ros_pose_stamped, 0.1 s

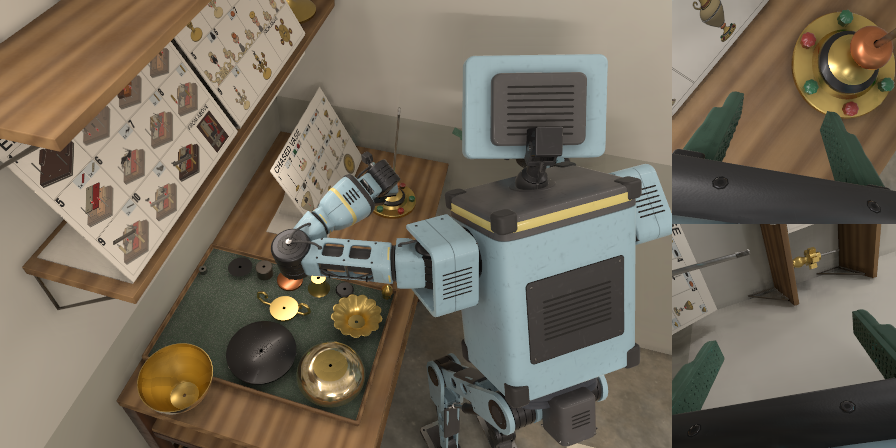R 477 -34 341, 62 70 34, -23 -25 94, 110. L 468 245 130, 51 -9 -85, -17 -99 0, 66. Base. Camera -591 700 1274, 64 -21 -74, -32 -95 -1
right_pose: {position: {x: 0.4769, y: -0.0342, z: 0.3409}, orientation: {x: 0.203, y: 0.537, z: 0.765, w: 0.290}}
right_gripper: {position: 0.1096}
left_pose: {position: {x: 0.4683, y: 0.2450, z: 0.1295}, orientation: {x: 0.959, y: -0.083, z: 0.269, w: 0.024}}
left_gripper: {position: 0.0664}
base: {forward: 0.0000, left: 0.0000, turn_left: 0.000}

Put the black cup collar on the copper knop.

right_pose: {position: {x: 0.4766, y: -0.0342, z: 0.3410}, orientation: {x: 0.204, y: 0.537, z: 0.765, w: 0.291}}
left_pose: {position: {x: 0.4523, y: 0.2972, z: 0.1257}, orientation: {x: 0.967, y: -0.075, z: 0.242, w: 0.017}}
left_gripper: {position: 0.0714}
